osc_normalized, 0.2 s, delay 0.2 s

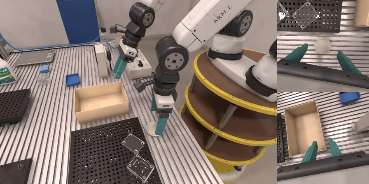R 694 -103 123, 45 3 -89, 2 -100 -2, 36. L 594 152 69, 5 -1 -100, -20 -98 0, 96. Camera 757 460 502, -21 -72 -66, -96 28 1

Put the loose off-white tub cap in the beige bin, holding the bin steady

[-0.003, -0.001, 0.001, 0.000, 0.000, 0.000, 0.35, 0.000, 0.000, 0.000, 0.000, 0.000, 0.000, -0.75]
